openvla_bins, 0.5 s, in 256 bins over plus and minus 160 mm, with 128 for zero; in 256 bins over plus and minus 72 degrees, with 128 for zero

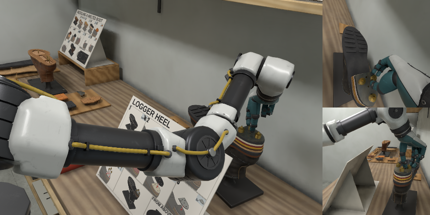R 272 52 876, -4 90 44, 21 -42 88, 20, tips 15 29 124, 24 64 125, 6 64 125, -10 41 63, -21 40 56. Base. Camera 658, 4 -90 -44

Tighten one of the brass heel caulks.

128 127 129 129 108 118 53 128 128 128 128 128 129 129 129 129 128 128 130 128 128 129 128 128 128
